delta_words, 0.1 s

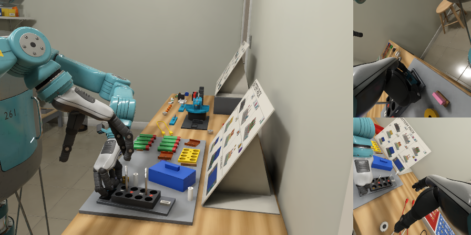R -151 245 568, 0 100 0, 98 0 21, 96, tips 15 -12 123, 21 106 124, 4 106 125. L -156 422 730, 18 98 -5, 33 -2 94, 9, tips 18 -30 106, 18 -63 108, 6 -45 62. Camera 442, 1 28 96, 100 -2 0

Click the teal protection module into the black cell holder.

R right 0 L right 1 down 2 away 2 open 2t500501500i500499500m500500501
